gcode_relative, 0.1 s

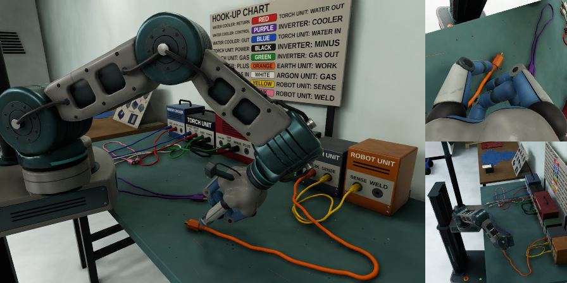R 340 -231 54, -35 59 -72, 86 51 0, 26, tips 0 -23 158, -12 0 129, 0 22 157, 23 0 97. Base. Camera 88 -726 391, 45 85 -28, 88 -47 -2

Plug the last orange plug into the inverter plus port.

G91 G1 X-4.6 Y6.4 Z-6.0 A0.0 B0.0 C0.6 S25.5
